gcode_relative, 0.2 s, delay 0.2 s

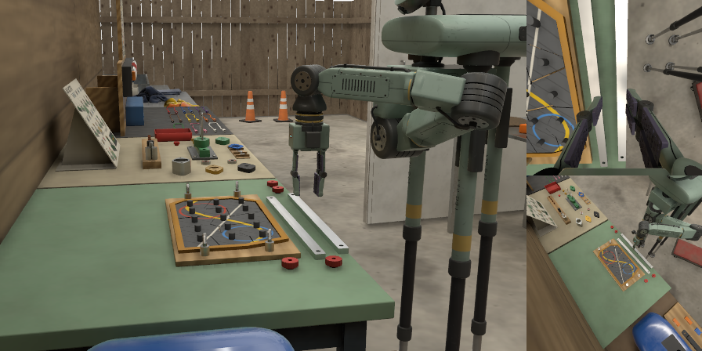R 495 118 84, 1 1 -100, -100 4 -1, 38. Base. Camera 864 1446 428, -19 -96 -22, -98 19 0

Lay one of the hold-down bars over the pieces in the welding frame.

G4 P0
